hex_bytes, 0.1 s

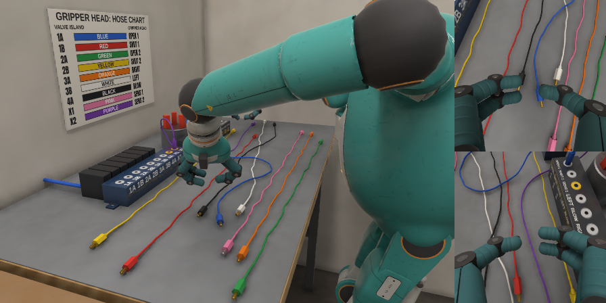R 47 301 1261, -33 75 -58, -89 -4 45, 20, tips 0 -19 129, 12 18 131, -12 18 131. L -37 300 692, 3 84 55, 99 4 -11, 20, tips 0 19 129, 12 -18 131, -12 -18 131. Base. Camera 391, 0 32 95, 100 1 0

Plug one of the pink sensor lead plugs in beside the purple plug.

7297A58008366097B6D7A8008008008008008008008008006BD8A57E17C7681870D5A800800800800800800800800800800800800
